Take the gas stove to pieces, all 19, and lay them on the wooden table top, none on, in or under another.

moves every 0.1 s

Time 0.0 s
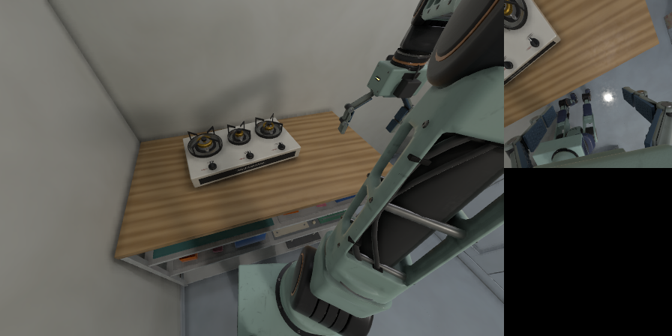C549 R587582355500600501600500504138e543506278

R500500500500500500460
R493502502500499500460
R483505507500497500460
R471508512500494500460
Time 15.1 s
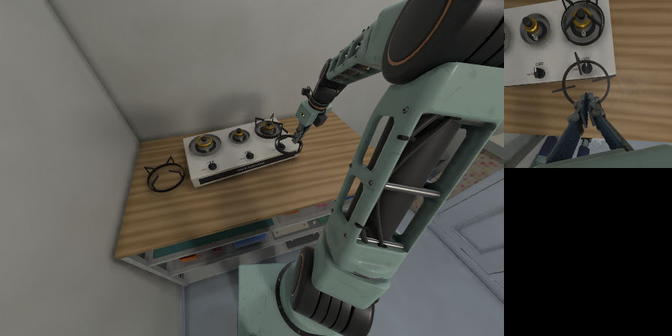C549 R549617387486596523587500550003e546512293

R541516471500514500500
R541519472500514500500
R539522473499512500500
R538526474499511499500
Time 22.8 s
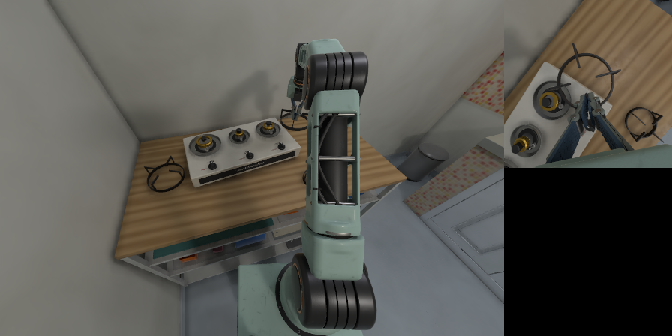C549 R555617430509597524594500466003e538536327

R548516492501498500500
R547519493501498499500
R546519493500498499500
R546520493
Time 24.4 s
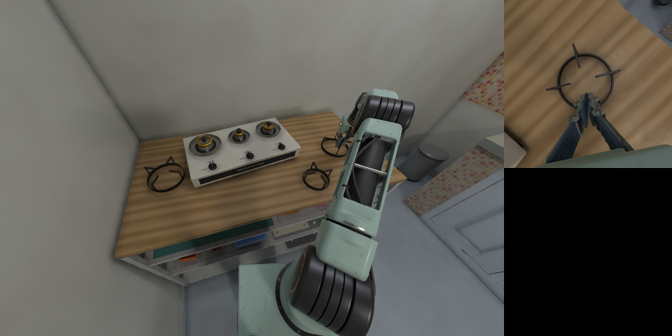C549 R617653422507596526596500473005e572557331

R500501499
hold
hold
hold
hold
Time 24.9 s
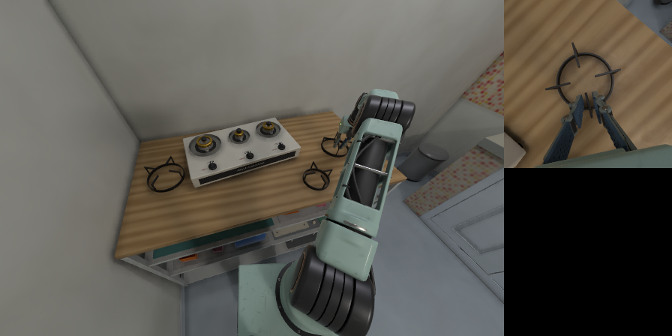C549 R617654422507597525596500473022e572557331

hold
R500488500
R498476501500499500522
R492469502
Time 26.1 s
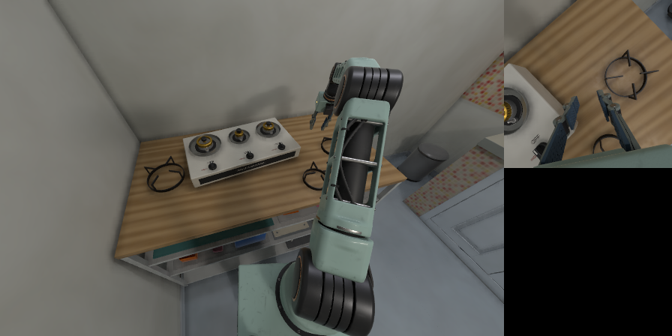C549 R580629431504596528599500485044e555542329

R450491513501494501500
R451492513501494501500
R450492513501494500500
R450493513501495500500
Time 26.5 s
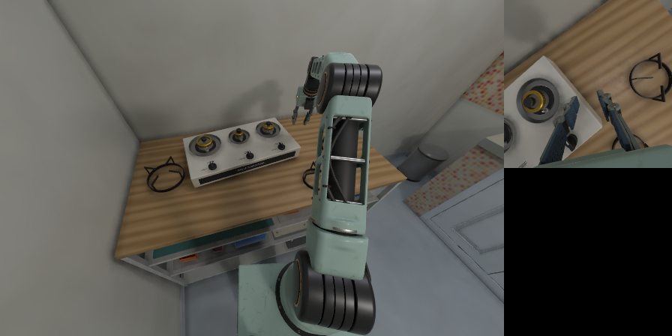C549 R558625436502596529600500494044e546541330

R450495513501495500500
R450498513501495500500
R450499513501495500500
R452501512501495500500
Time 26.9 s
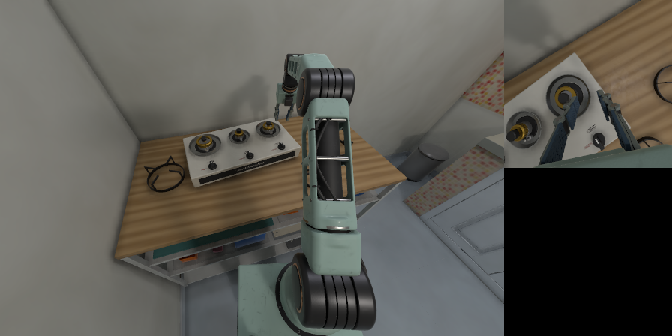C549 R536624442500595531600500502044e536543333

R456502512501496500500
R465503510501497500500
R476502507
R488501503500499501500
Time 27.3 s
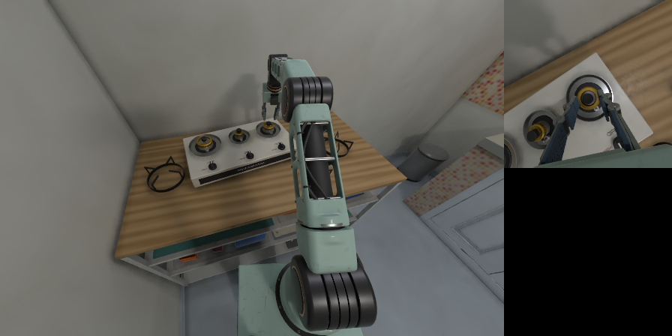C549 R522625445499595531600500505044e529549336

hold
hold
hold
R500508500
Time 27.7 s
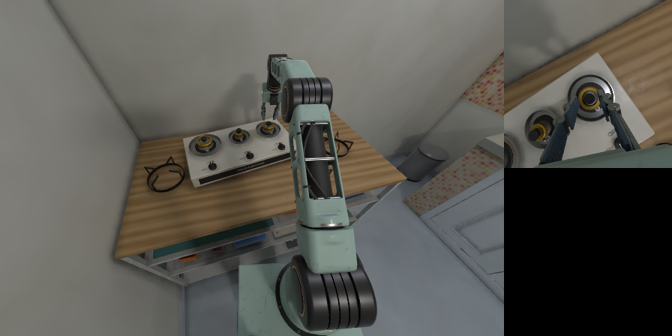C549 R522625446498595531600500506044e529549336

R501515500
R501515500
R500510500
R500507500
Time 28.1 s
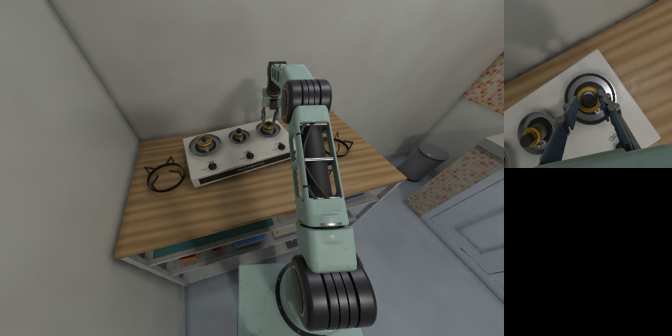C549 R522631446498595531600500506044e529550337

R500505500
hold
hold
R500500500501500500480
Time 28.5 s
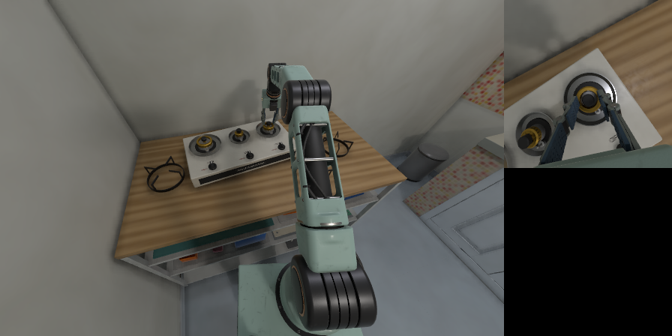C549 R522632445498595531600500506044e529550337

hold
hold
hold
R500499500
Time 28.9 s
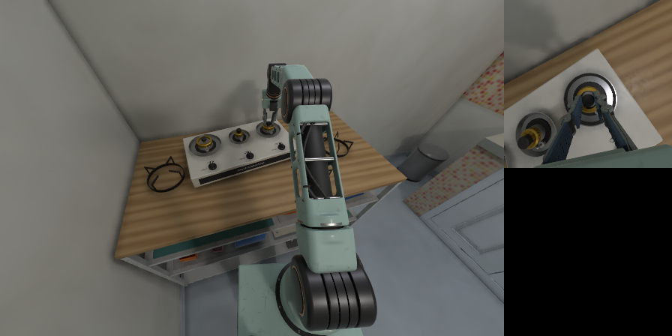C549 R522632445498595532600500506026e529550337

R500495500
R500491500
R500487500
R500485500
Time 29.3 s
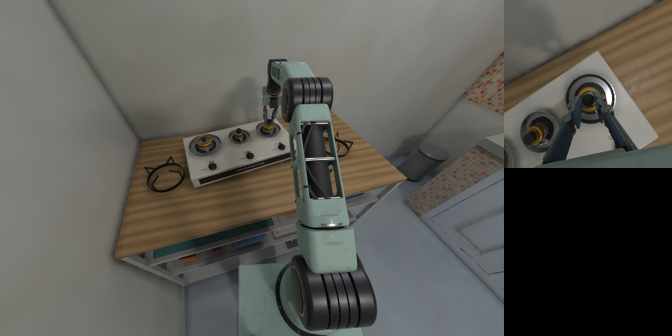C549 R522628445498595532600500506026e529549336

R500491500
R500497500
hold
hold
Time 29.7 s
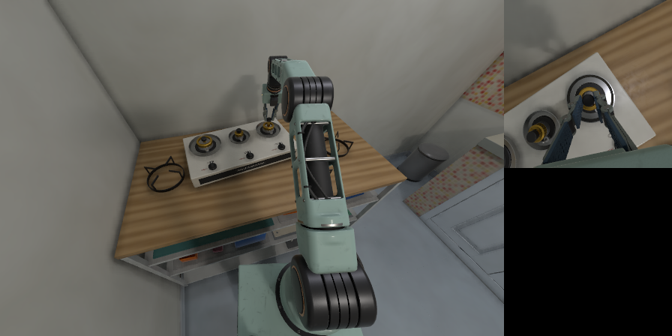C549 R522626445498595532600500506026e529548336

R500499488
R501499475
R502498462
R502501453
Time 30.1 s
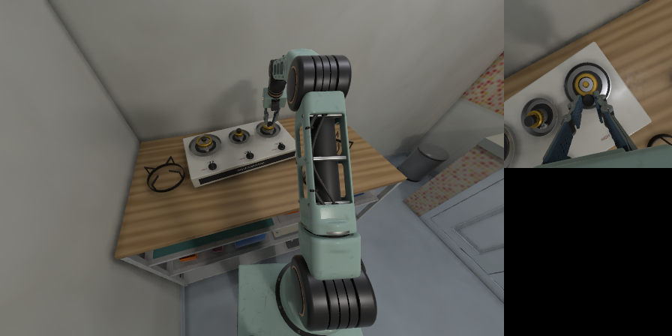C549 R523626433498595532600500506026e530537328

R502504448
R502507447
R503512447
R503514447
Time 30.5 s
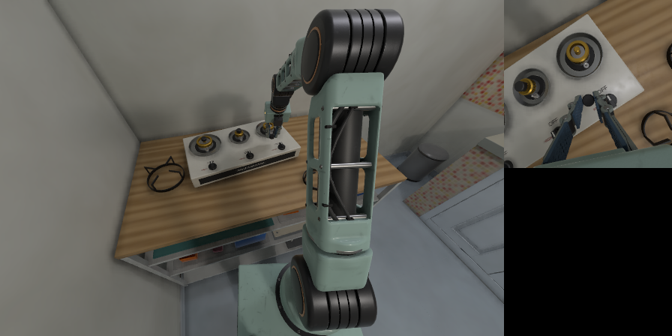C549 R524630410498594533600500506026e530521312

R502515448
R502516450498499500500
R502521450
R502524452
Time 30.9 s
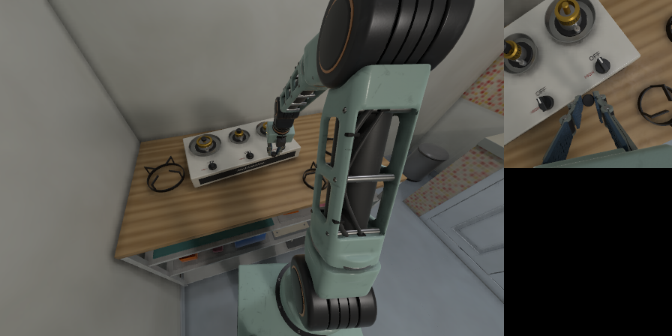C549 R525638388498595532600500507026e531514300

R501529457
R501535463
R501540473
R501541482
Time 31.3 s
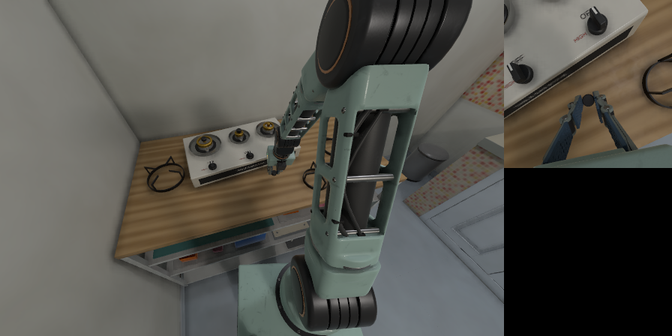C549 R526654373498595532600500507026e531514300

R501534490
R500526496
R500516499
R500509500500500500518
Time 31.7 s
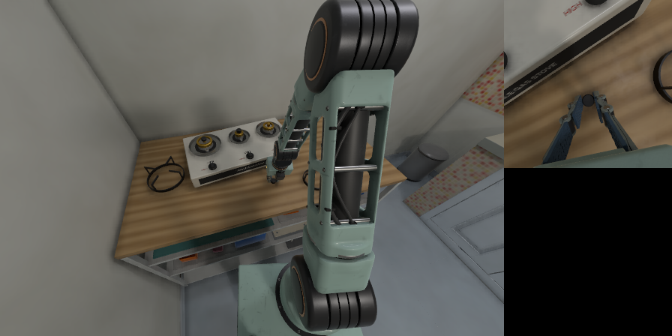C549 R526664371498595532600500507026e530519309

R500503500
R500501500
hold
hold
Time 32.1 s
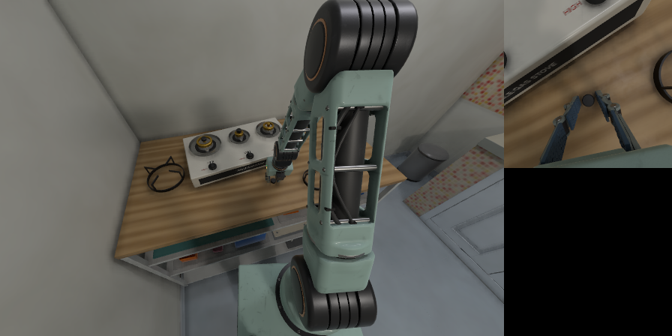C549 R526664371498595532600500506043e530519309

hold
hold
R500488501
R498475502
R494463508
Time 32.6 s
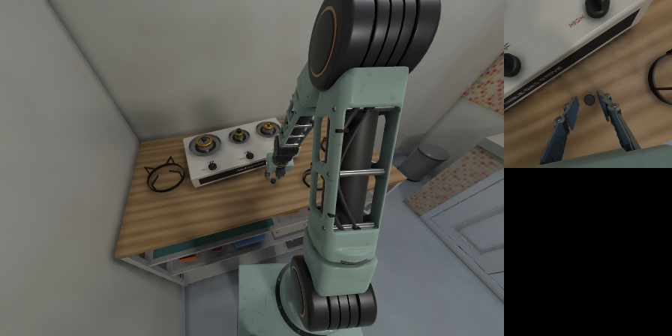C549 R525657372498595532600500507044e530516305

R489457515499499500500
R486456521498498499500
R483458524498498499500
R478465529498497500500
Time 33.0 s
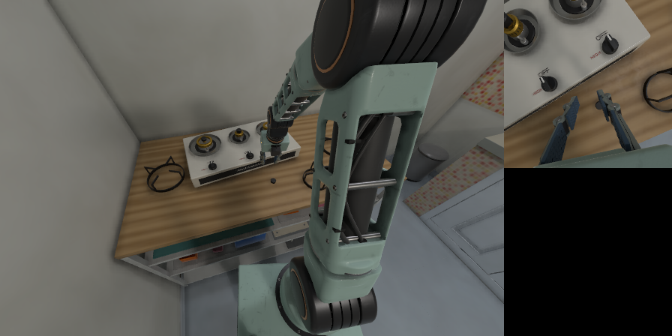C549 R518638382498596529600499509044e528512296

R474471535498496500500
R471479540497496500500
R470484542497495499500
R470489542497495499500
